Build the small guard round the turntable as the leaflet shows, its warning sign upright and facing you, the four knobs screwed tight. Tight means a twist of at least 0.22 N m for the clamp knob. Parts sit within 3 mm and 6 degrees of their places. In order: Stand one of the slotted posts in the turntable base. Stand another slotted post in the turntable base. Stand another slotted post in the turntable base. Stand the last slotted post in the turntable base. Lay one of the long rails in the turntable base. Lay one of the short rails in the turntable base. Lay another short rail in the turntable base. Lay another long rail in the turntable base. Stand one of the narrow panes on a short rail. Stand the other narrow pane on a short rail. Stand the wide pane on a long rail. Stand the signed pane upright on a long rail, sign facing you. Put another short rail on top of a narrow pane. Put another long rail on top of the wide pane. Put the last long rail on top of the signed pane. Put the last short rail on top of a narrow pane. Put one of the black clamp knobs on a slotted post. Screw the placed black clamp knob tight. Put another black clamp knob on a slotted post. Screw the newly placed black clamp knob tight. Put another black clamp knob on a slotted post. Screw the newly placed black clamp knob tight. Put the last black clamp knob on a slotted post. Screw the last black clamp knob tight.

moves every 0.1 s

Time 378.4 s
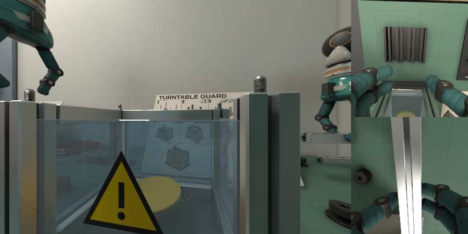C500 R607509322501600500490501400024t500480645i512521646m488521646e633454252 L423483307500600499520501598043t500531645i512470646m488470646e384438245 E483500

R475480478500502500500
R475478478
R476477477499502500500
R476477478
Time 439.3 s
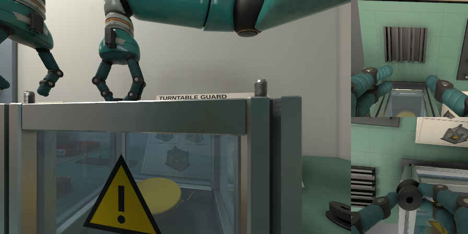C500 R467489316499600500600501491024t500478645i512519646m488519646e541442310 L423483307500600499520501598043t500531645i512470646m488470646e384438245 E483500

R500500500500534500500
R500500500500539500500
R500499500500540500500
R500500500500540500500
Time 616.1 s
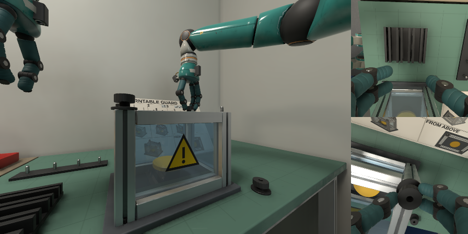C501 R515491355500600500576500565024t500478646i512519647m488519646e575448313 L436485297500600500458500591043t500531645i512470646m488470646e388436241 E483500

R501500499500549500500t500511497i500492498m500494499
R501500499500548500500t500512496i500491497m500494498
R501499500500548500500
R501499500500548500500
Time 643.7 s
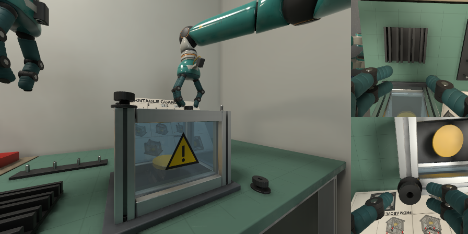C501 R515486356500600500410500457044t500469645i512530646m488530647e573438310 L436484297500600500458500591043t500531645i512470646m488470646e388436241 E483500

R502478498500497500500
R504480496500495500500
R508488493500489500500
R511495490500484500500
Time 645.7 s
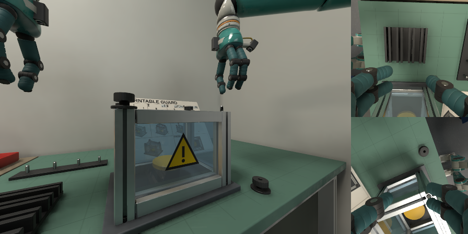C501 R541479332500600500512500401044t500469645i512530646m488530647e604439297 L436485297500600500458500591043t500531645i512470646m488470646e388436241 E483500

R514500488500481500500
R513500487500482500500
R513499487500482500500
R513499488500481500500
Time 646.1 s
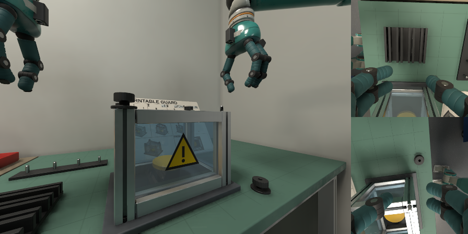C501 R547479326500600500540500408044t500469645i512530646m488530647e611441293 L436485297500600500458500591043t500531645i512470646m488470646e388436241 E483500

R514500488500481500500
R514502488500482499500
R512507489500485499500
R509513491499488500500
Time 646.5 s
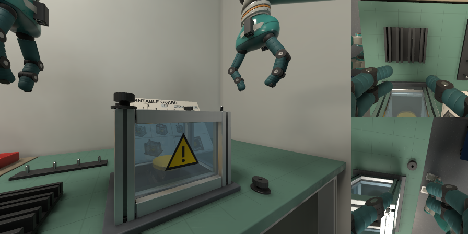C501 R553480321500600501563500422044t500469645i512530646m488530647e616443289 L436485297500600500458500591043t500531645i512470646m488470646e388436241 E483500

R506521494499491500500
R504528496500494500500
R502535498500497500500
R500539500
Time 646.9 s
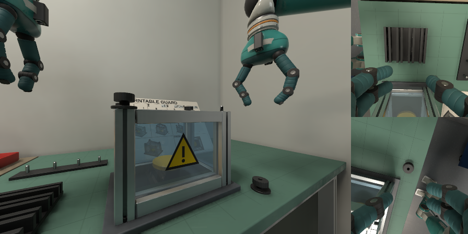C501 R555492319500600500570500429044t500469645i512530646m488530647e620447286 L436485297500600500458500591043t500531645i512470646m488470646e388436241 E483500

R498541500e503505499
R498541500
R498539500
R498539500
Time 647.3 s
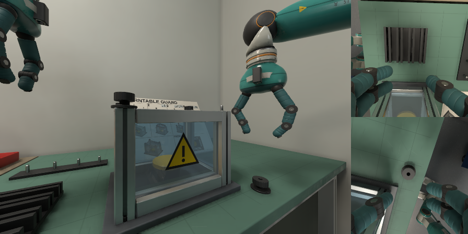C501 R554507319500600500570500429044t500469645i512530646m488530647e621449287 L436484297500600500458500591043t500531645i512470646m488470646e388436241 E483500

R499537501
R500533501
R500528500
R499523499
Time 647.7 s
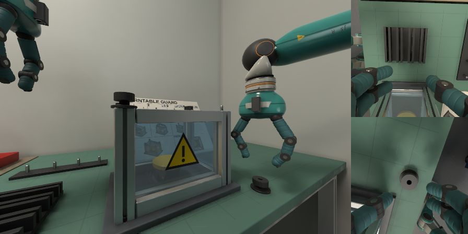C501 R554524319500600500570500429044t500469645i512530646m488530647e620453289 L436484297500600500458500591043t500531645i512470646m488470646e388436241 E483500

R499517499
R500512500
R500506500
R500502500
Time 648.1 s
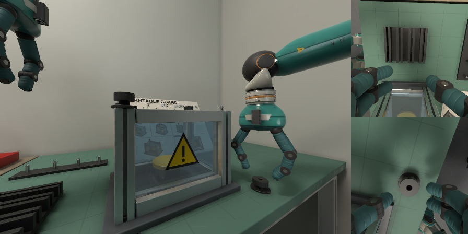C501 R553530319500600500570500429044t500469645i512530646m488530647e620454290 L436484297500600500458500591043t500531645i512470646m488470646e388436241 E483500

hold
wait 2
R500501500
R500502500
R500504500
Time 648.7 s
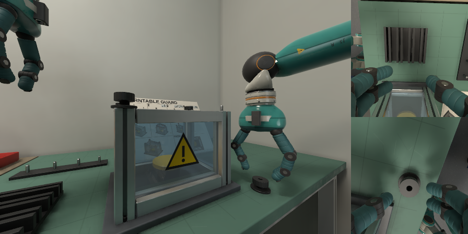C501 R553530319500600500570500429044t500469645i512530646m488530647e620455290 L436484297500600500458500591043t500531645i512470646m488470646e388436241 E483500

R501505499500499500500
R501506499
R501506500
R500505500
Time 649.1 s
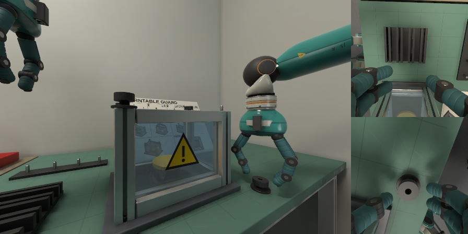C501 R554533319500600500571500429044t500469645i512530646m488530647e620455290 L436484297500600500458500591043t500531645i512470646m488470646e388436241 E483500

R500505499
R500506499
R500506501
R501505501
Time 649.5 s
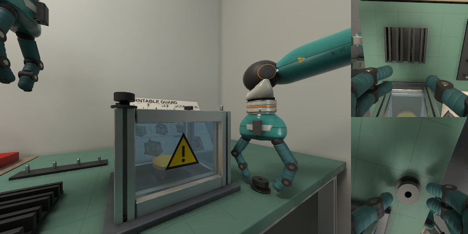C501 R554536319500600500571500429044t500469645i512530646m488530647e620456291 L436484297500600500458500591043t500531645i512470646m488470646e388436241 E483500

R501505500
R500504500
R500503500e499497500
R500502500
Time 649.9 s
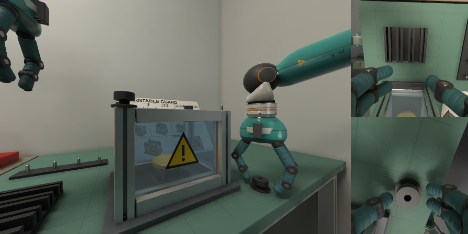C501 R554537319500600500571500429044t500469645i512530646m488530647e619456291 L436484297500600500458501591043t500531645i512470646m488470646e388436241 E483500

hold
hold
hold
Rt500504500i500496500m500495499
Ri500495500m500494499
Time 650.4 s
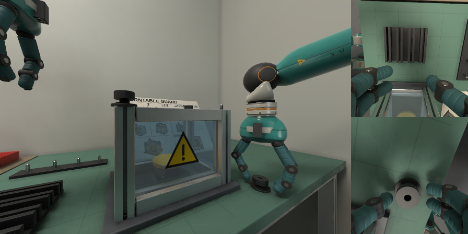C501 R554536319500600500571500429043t500470645i512530646m488530647e619455291 L436484297500600500458500591043t500531645i512470646m488470646e388436241 E483500

Rt500504500
Rt500504500i500495500m500495500
Rt500504500i500495500m500496500
Rt500504500m500496500
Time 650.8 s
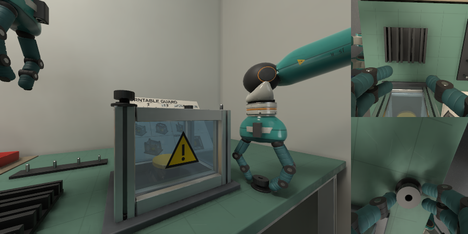C501 R554536319500600500571500429031t500475645i512523646m488523646e619455291 L436484297500600500458500591043t500531645i512470646m488470646e388436241 E483500

Rt500504500i500495500m500496500
Rt500504500i500496500m500496500
Rt500499500i500501500m500496500
Ri500501500m500496500
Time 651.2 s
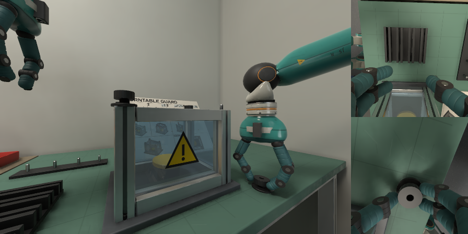C501 R554536319500600500571500429026t500477646i512521647m488519646e619455291 L436484297500600500458500591043t500531645i512470646m488470646e388436241 E483500

Rt500501500i500499500m500501500
Rt500507498i500495499m500498499
Rt500512497i500492498m500495498
Rt500509497i500493498
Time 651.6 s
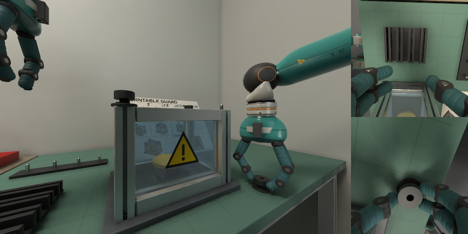C501 R554536319500600500571500429024t500479645i512521647m488519646e619455291 L436484297500600500458500591043t500531645i512470646m488470646e388436241 E483500

Rt500508497i500492497m500494498
hold
Rm500493498
Rt500509497i500492498
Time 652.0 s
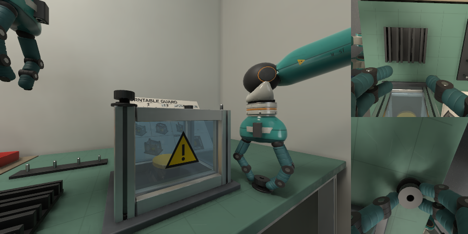C501 R554537319500600500571500429023t500479645i512520646m488518646e619455291 L436484297500600500458500591043t500531645i512470646m488470646e388436241 E483500

R500496500
R500492500
R499487500t500510497i500491498
R500484500500498500500
